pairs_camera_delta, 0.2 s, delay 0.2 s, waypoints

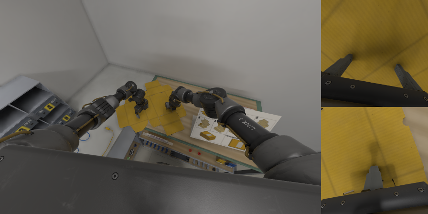R 85 8 912, -8 27 96, 97 -19 13, 0. L -146 40 894, -1 55 83, 52 -71 48, 110. Base. Head 7 56. Camera 787, 0 -56 -83

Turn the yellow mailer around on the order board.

R: position x=+1 y=+10 z=+3 rotation rx=-0.2 ry=+0.4 rz=-0.3 grip=+1 | L: position x=-1 y=+5 z=+6 rotation rx=+0.1 ry=+0.9 rz=+1.5 grip=+1 | base forward=+0 left=+0 turn_left=+0.0 | head pan=-0.1 tilt=-0.1
